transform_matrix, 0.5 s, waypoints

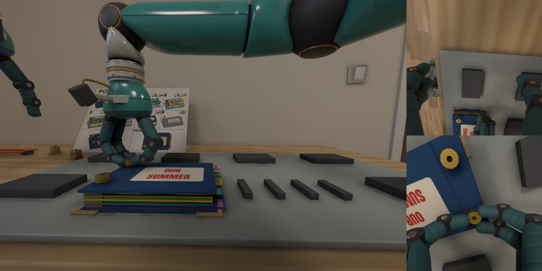R 448 140 39, 0 0 -100, 30 95 0, 8, tips 0 -14 129, 12 13 130, -12 9 129. L 415 360 144, -1 0 -100, 100 1 -1, 124, tips 0 71 146, 12 -70 147, -12 -70 146. Base. Head 1 6. Camera 187 1 120, 99 2 -10, 2 -100 0
right matrix: -0.954 0.301 0.000 0.448 0.301 0.954 -0.004 0.140 -0.002 -0.004 -1.000 0.039; gripper: 0.008; thumb: 0.000 -0.014 0.129; index: 0.012 0.013 0.130; middle: -0.012 0.009 0.129
left matrix: -0.008 1.000 -0.005 0.415 1.000 0.008 0.003 0.360 0.003 -0.005 -1.000 0.144; gripper: 0.124; thumb: 0.000 0.071 0.146; index: 0.012 -0.070 0.147; middle: -0.012 -0.070 0.146
base: 0.000 0.000 0.000
head: 0.021 0.101

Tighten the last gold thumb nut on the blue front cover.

right matrix: -0.163 0.987 0.002 0.446 0.987 0.163 0.000 0.141 -0.001 0.002 -1.000 0.039; gripper: 0.000; thumb: 0.000 -0.010 0.127; index: 0.012 0.010 0.129; middle: -0.012 0.009 0.128
left matrix: -0.008 1.000 -0.005 0.415 1.000 0.008 0.003 0.361 0.003 -0.005 -1.000 0.144; thumb: 0.000 0.072 0.146; index: 0.012 -0.070 0.146
head: 0.023 0.101
